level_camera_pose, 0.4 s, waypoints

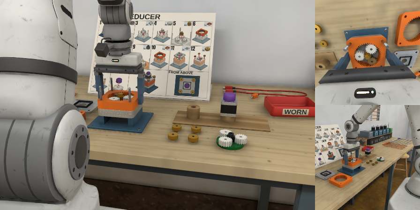R -101 266 763, 0 100 0, -98 0 22, 100. Base. Camera 334, 0 35 94, 100 1 0
R475566441500600500402500522100 B500500500

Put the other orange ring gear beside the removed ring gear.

R475566441500600500402500522093
